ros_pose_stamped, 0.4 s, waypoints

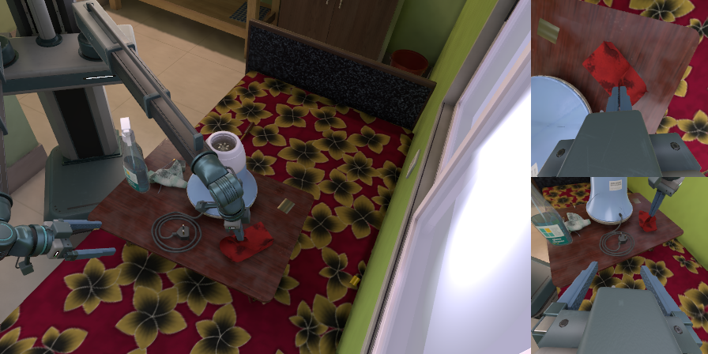R 842 124 372, -24 75 -62, 96 30 -1, 80. L 870 477 286, -4 21 -98, 93 -34 -11, 2. Camera 1436 264 1245, -60 28 -75, 31 94 10
right_pose: {position: {x: 0.8415, y: 0.1239, z: 0.3717}, orientation: {x: -0.535, y: -0.723, z: -0.257, w: 0.354}}
right_gripper: {position: 0.0800}
left_pose: {position: {x: 0.8702, y: 0.4774, z: 0.2860}, orientation: {x: -0.818, y: -0.565, z: -0.044, w: 0.099}}
left_gripper: {position: 0.0015}

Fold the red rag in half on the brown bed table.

right_pose: {position: {x: 0.8416, y: 0.1240, z: 0.3717}, orientation: {x: -0.536, y: -0.723, z: -0.256, w: 0.353}}
left_pose: {position: {x: 0.8977, y: 0.4635, z: 0.2833}, orientation: {x: -0.888, y: -0.451, z: -0.071, w: 0.049}}
left_gripper: {position: 0.0000}
